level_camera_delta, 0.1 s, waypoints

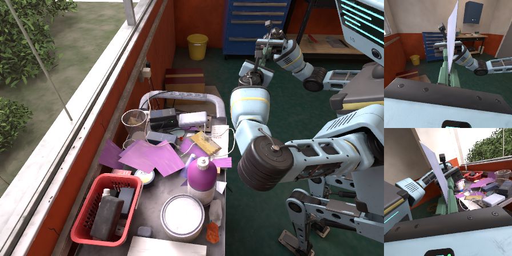R 298 415 826, -42 -3 -91, -90 12 41, 2. L 276 418 780, 42 3 91, 89 19 -42, 2. Camera 1458, 0 71 70, 100 0 0

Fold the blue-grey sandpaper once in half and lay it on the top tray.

R500499501491499480498 L500500500510501521498
